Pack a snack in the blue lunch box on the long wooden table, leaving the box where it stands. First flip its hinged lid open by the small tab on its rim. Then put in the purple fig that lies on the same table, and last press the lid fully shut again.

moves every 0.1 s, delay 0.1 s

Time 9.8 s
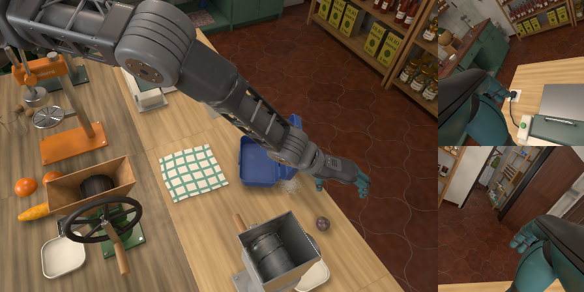C551 R574666356529596496595471487083t515498625i521596625m504596625r488596622e475562354 L398633520500600500458500409096t515512623i521394624m504394625r487393622e300615500

hold
R500503500e499504498 L500503500e500503500
R500509500e499510498 L500509500e500509500
R500516500e500516499 L500516500e500516500
R500521500e500521500 L500521500e500520500
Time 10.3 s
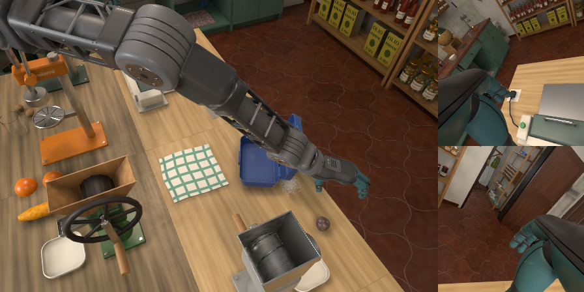C551 R574668356529596496595471487083t515498625i521596625m504596625r488596622e475565354 L398635520500600500458500409096t515512623i521394624m504394625r487393622e300616500

R500525500e500525500 L500525500e499523499
R500526500e500526500 L500526500e499523499
R500523500e500523500 L500523500e499522499
R500520500e500520500 L500520500e500520500
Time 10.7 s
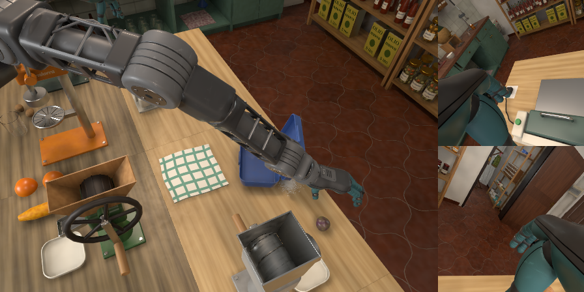C551 R574678356529596496595471487083t515498625i521596625m504596625r488596622e475575354 L398646520500600500458500409096t515512623i521394624m504394625r487393622e300626500

R500520500e500520500 L500520500e500520500
R500519500e500519500 L500519500e500520500
R500519500e500519500 L500519500e500520500
R500520500e500520500 L500519500e500520500
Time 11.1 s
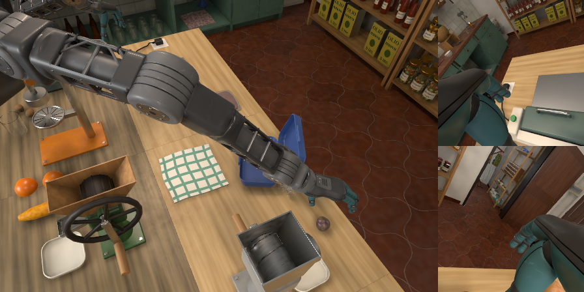C551 R574687356529596496595471487083t515498625i521596625m504596625r488596622e475584354 L398655520500600500458500409096t515512623i521394624m504394625r487393622e300635499

R500521500e500520500 L500520500e500520500
R500519500e500519500 L500519500e500519501
R500520500e500520500 L500520500e500520500
R500519500e500519500 L500519500e500520500
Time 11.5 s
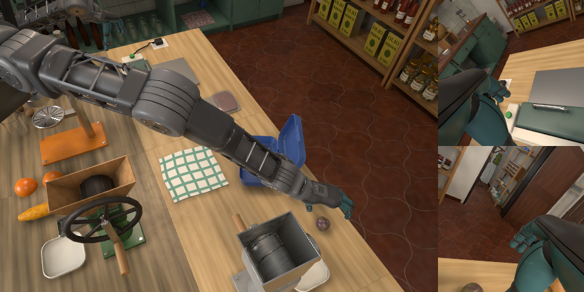C551 R574696356529596496595471487083t515498625i521596625m504596625r488596622e475593354 L398663520500600500458500409096t515512623i521394624m504394625r487393622e300643500

R500520500e500520500 L500520500e500520500
R500517500e500518500 L500518500e500519501
R500513500e500513500 L500513500e501517502
R500506499 L500506500e501510501
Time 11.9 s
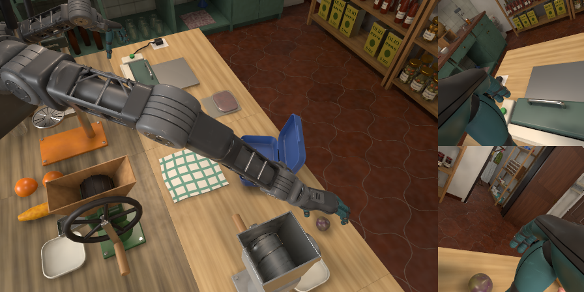C551 R574704356529596496595471487083t515498625i521596625m504596625r488596622e475601354 L398672520500600500458500409096t515512623i521394624m504394625r487393622e300652500

hold
L500500500
hold
hold
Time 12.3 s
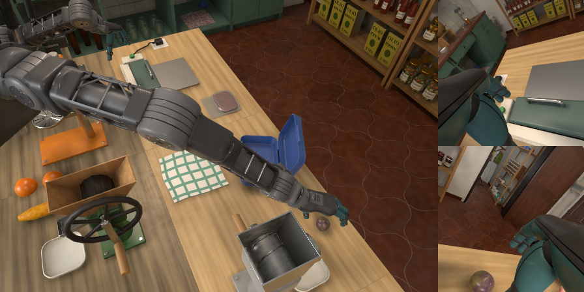C551 R574706356529596496595471487083t515498625i521596625m504596625r488596622e475602354 L398673520501600500458500409096t515512623i521394624m504394625r487393622e300655500

R503512504t500501500i500498500m500497500r500498500
R505524508t500502500i500499500m500499500r500494500
R505530508t500507501i500496501m500498500
R507527504t500508500i500495500m500495500r500495500
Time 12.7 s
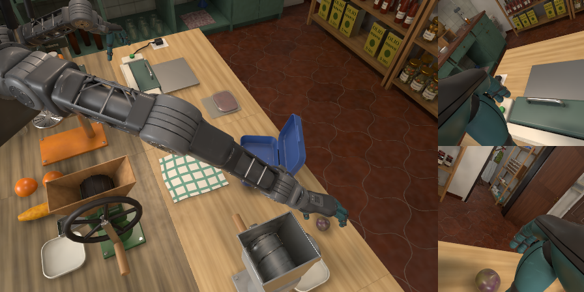C551 R576711357529596496595471487080t515499625i521594625m504594625r488593622e475609354 L398673520500600500458500409096t515512623i521394624m504394625r487393622e300655500

R507523500t500502499i500497499r500496500
R505518499t500500499i500498499m500495500
R502510500t500499500i500501500m500499500
R501503500t500505500i500496500m500498500
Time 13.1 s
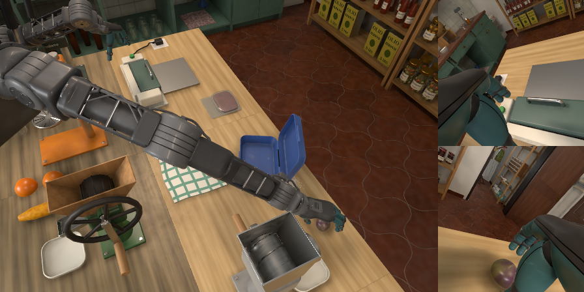C551 R578721358529596496595471487071t515504624i521590625m504589625r488588622e474622357 L398673520500600500458500409096t515512623i521394624m504394625r487393622e300655500

Rt500510500i500493500m500497500
Rt500510500r500496500
Rt500511499i500493500m500495499r500493500
Rt500502500m500496500r500496500
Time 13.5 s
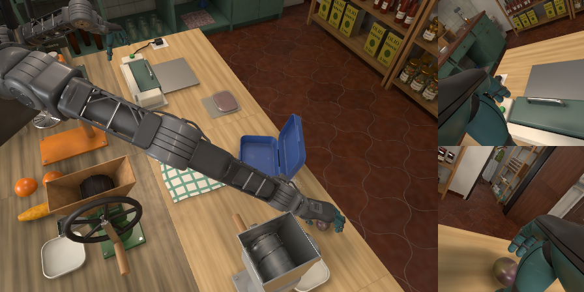C551 R578722358529596496595471487058t515512624i521584625m504586625r488586622e474623357 L398673520500600500458500409096t515512623i521394624m504394625r487393622e300655500

Rt500510500i500488500m500488500r500488500
Rt500509500i500488500m500489500r500488500
Rt500510500i500488500m500488500r500488500
Rt500500499i500499500m500499501r500496500
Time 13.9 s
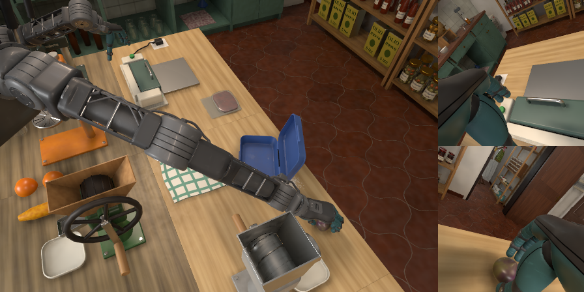C551 R578722358529596496595471487040t515520625i521575626m504575625r488574622e474623357 L398673520500600500458500409096t515512623i521394624m504394625r487393622e300655500

Rt500505499i500498499m500502500
Rt501511498i500496499m500501499
Rt501512498i500493499m500499499
R500495500t501510498m500498499
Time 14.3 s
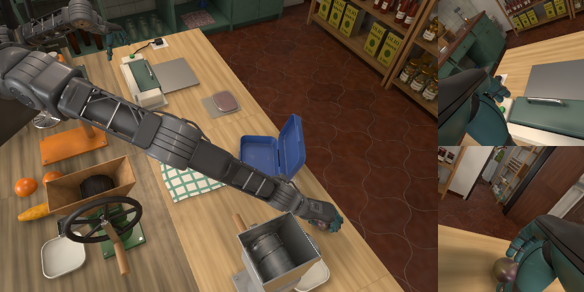C551 R578722358529596496595471487039t515520624i521575626m504575625r488569622e474623357 L398673520500600500458500409096t515512623i521394624m504394625r487393622e300655500

R500485500t501511498i499490498m500496499r500499500
R501475499
R501470499
R500473500
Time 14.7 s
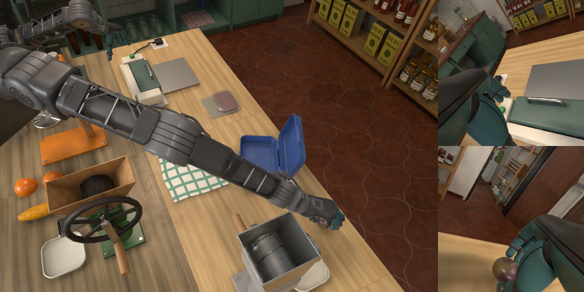C551 R578716358529596496595470487038t515521624i521575626m504574625r488569622e474617356 L398673520500600500458500409096t515512623i521394624m504394625r487393622e300655500

R500480500
R500489500
R500495500
hold
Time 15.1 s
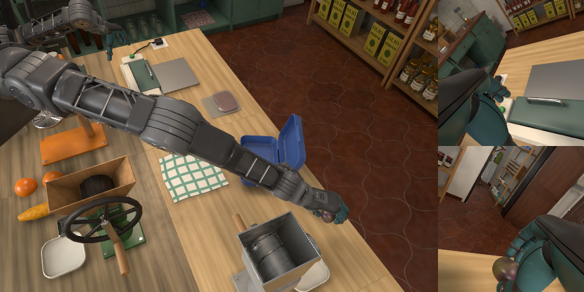C551 R578707358529596496595470487038t515521624i521574625m504574625r488568622e475608354 L398673520500600500458500409096t515512623i521394624m504394625r487393622e300655500

hold
hold
R489499506
R476498512501499500500
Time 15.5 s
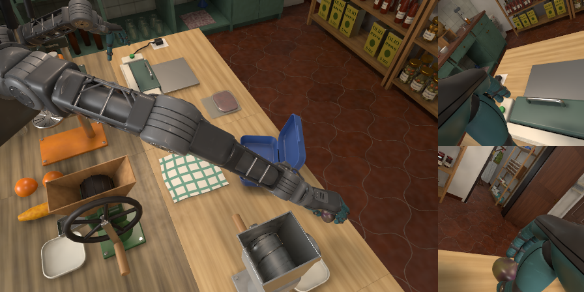C551 R578707358529596496595471487038t515521624i521574625m504574625r488568622e475607354 L398673520500600500458500409096t515512623i521394624m504394625r487393622e300655500

R465498516
R459497519500498500500
R456497521
R456497523500498501500
